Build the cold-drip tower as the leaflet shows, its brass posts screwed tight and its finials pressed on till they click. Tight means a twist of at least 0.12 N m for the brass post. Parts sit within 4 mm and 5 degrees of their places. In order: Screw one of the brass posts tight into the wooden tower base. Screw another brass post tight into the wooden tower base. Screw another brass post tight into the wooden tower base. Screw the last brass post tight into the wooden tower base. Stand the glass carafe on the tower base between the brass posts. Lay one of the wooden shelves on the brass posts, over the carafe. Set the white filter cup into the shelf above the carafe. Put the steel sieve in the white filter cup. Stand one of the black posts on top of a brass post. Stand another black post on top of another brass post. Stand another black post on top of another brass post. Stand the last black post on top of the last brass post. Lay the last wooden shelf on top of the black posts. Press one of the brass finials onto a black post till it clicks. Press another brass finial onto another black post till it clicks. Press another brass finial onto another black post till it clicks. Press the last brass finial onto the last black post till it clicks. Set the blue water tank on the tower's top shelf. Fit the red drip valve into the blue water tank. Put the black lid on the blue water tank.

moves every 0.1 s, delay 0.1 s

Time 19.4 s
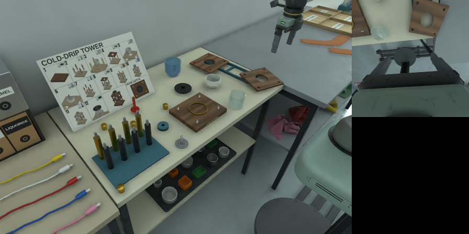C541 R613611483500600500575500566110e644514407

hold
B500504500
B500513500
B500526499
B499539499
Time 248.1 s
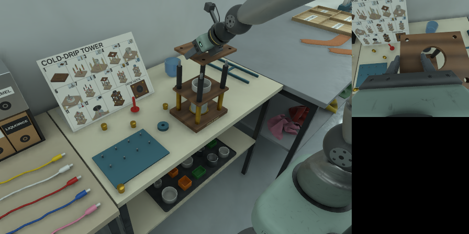C541 R518601445453570553575500566057e596512356

R499513494
R501507499
R501503501
R501500501501500499500
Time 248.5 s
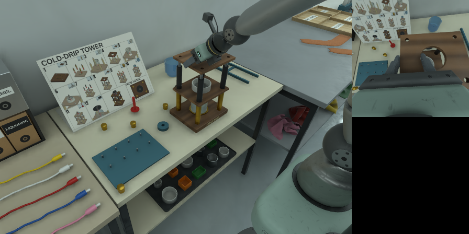C541 R517606442453570553575500567057e594513356

hold
hold
hold
hold
hold
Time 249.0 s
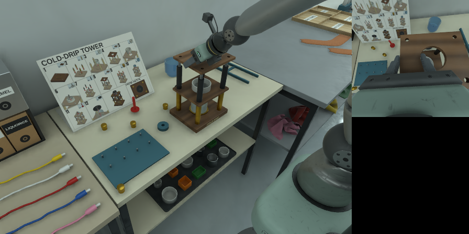C541 R517606442453571553575499567057e594513355

R500502501500499500500
R499504502500498501500
R500505502501498501500
R501505501
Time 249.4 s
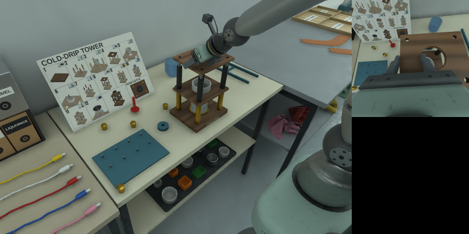C541 R517607443452570552574500568057e594513357

R500505500
R500506500
R500505500
R500505500
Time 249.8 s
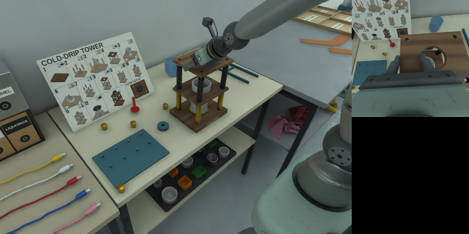C541 R517610442451570552573500568057e594513359

R500505500
R500506500
R501506500
R501506500
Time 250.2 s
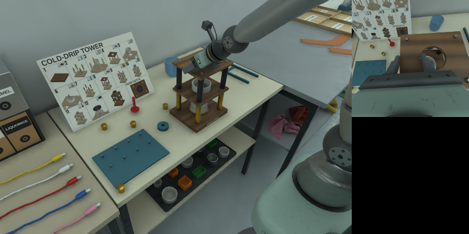C541 R516612442451570552573500568057e593514360

R501505500
R501505500
hold
R500500500500500500500
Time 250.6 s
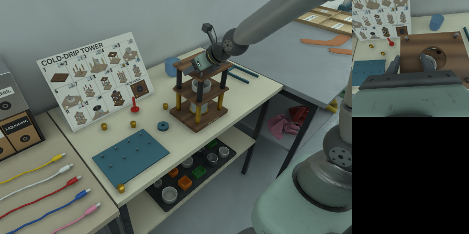C541 R517614442451569553573499568057e592514361

hold
hold
hold
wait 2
R500500500500500499516
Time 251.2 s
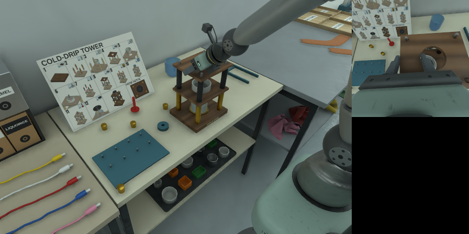C541 R517614442451569553573499568057e592514361

R500500500499500499500
R500500500499500500500
R501500501
hold
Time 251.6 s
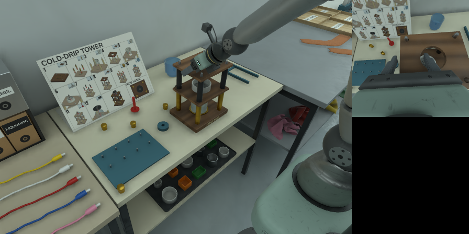C541 R517614443451570552573500568073e592514361

hold
R506491493
R510482485
R506476480498499498500
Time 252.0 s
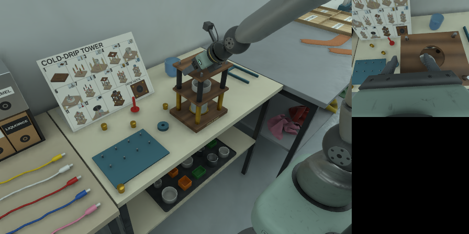C541 R518611441451570552573500568073e594513359

R496478481496497495500
R478488487493496491500
R461500492491495488478
R452513497490494487500
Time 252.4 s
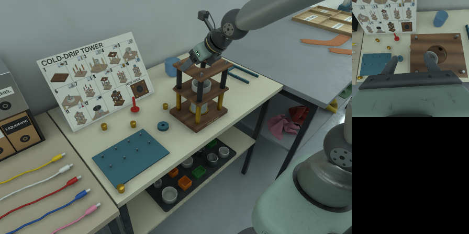C541 R513604433456578544570498572073e597512353

R453522498490494488500
R457529498491494489500
R461534498491495489500e455523530
R464536498492495490500
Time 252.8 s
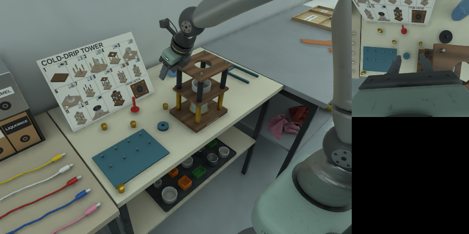C541 R493615432469591528562497578051e580518368

R465538498492495490500
R466538498492495491500
R466538498493495491500
R466540497493496491500
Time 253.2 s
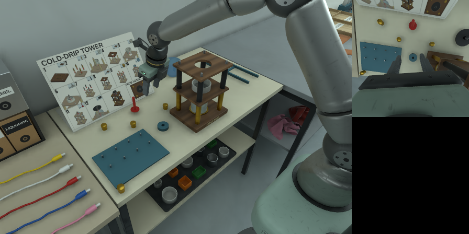C541 R478631431482597515556498583051e560532380

R467541497493496491500
R470542496493495491500
R474541496494496492500
R481538497496498495500
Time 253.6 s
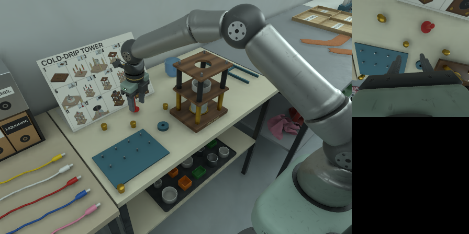C541 R464650430497600503550499587051e542554389

R488532499497498498500
R495522500499499499500
R499512500
R500504500
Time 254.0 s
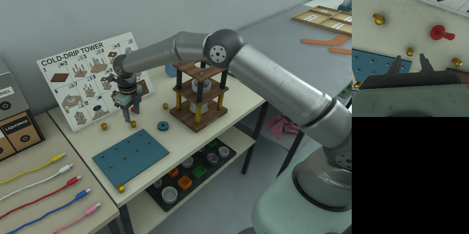C541 R459662429501600499548500588051e534569392

hold
R500501500
hold
R500500500
hold
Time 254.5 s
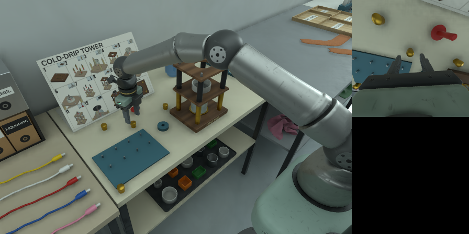C541 R459663429501600500548500588051e533569392

R500502500
R501511500
R501521501500500501500
R500520501
R499513500
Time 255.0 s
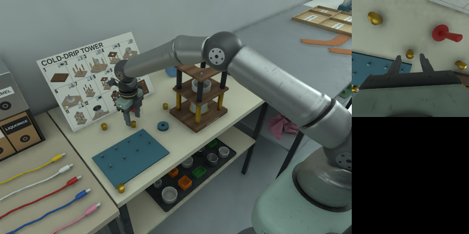C541 R460667429500600500548500588051e533571392

R499507499
R499504500
hold
R500500500
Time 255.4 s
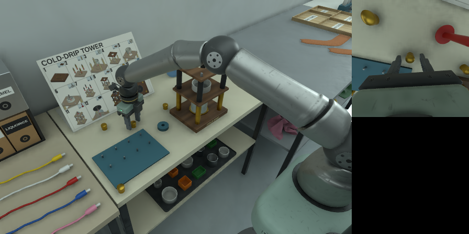C541 R459671429500600500548500588051e532574393

R500500500500500500463
hold
hold
hold
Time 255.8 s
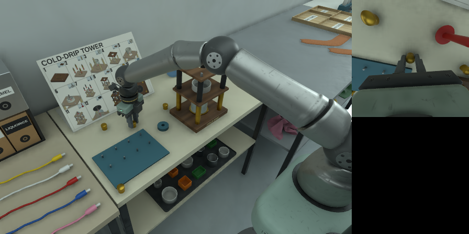C541 R459672429500600500548500588024e532574393

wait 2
R500489500
R501478502
R505468507500501500500
R509463514500502500500
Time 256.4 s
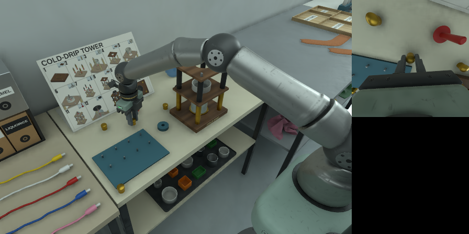C541 R459667430500600500548500588024e533571392

R515460520500504500500
R520462525500505500500
R521464528500505499500
R520464530500505499500
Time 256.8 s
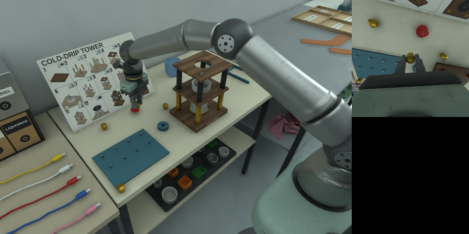C541 R465650438499600500553500585024e539562394

R520463531500505500500
R521463532500506500500
R522464531500506500500
R522466529500505500500
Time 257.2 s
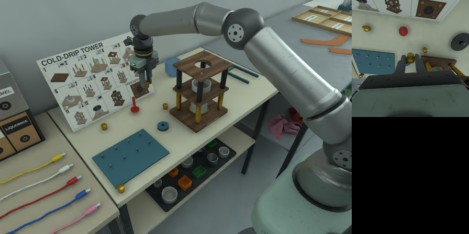C541 R475633452500600500560500580024e545558398

R526469528500506500500
R530472527500507500500
R532472524500507500500
R534470521500507499500
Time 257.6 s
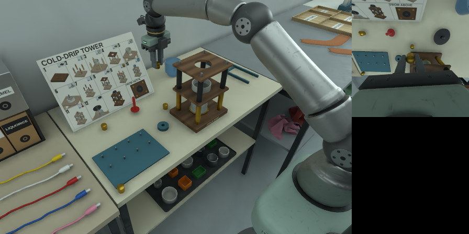C541 R486620464499600500567500574024e552556402

R538472517500507499500
R543474513500508500500
R546477507500508500500
R547481504499508500500
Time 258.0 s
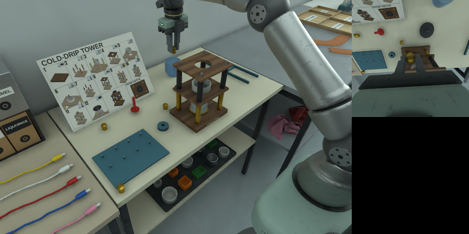C541 R503607472500600500575500566024e561548403

R548485503499508500500
R548489503500508500500
R539498501500507499500
R527507500500505499500
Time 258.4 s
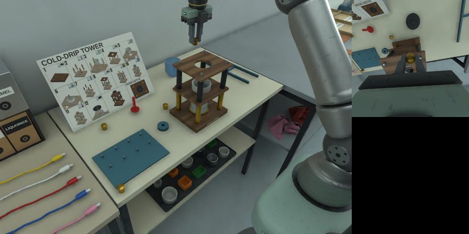C541 R524600474499600500583501556024e574536398

R514511500500503500500
R505509499
R501505499
R500502500
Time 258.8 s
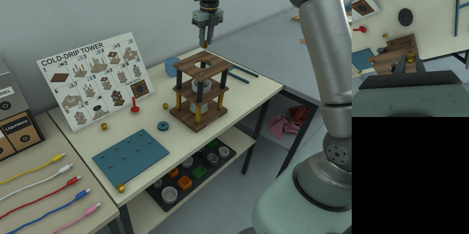C541 R532604473500600500586500552024e578533397

R500501500
hold
hold
hold
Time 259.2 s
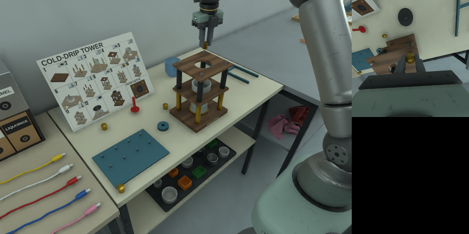C541 R532605473500600500585500552024e578533397

hold
R500502499
R500504499
R499504499
R499504500
R500503500
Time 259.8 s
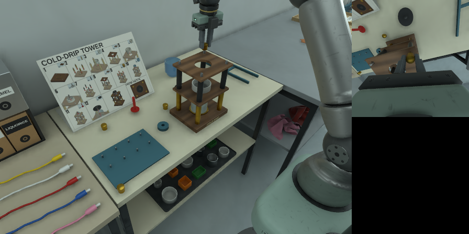C541 R532606473500600500585500552024e578533396

R500502500501500500500
hold
R499501500
hold
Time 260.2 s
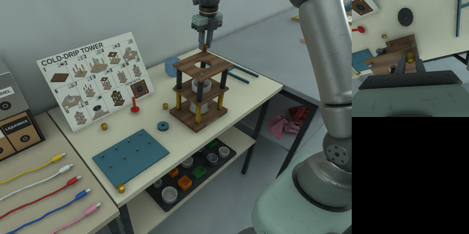C541 R532607473500600501585500552024e577533396

R500502500
R500504500
R500505500
R500505500
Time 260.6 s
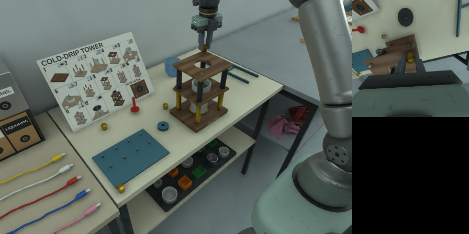C541 R532608473500600501585500552024e577533397

R500505500
R500505500
R500504500
R500500500
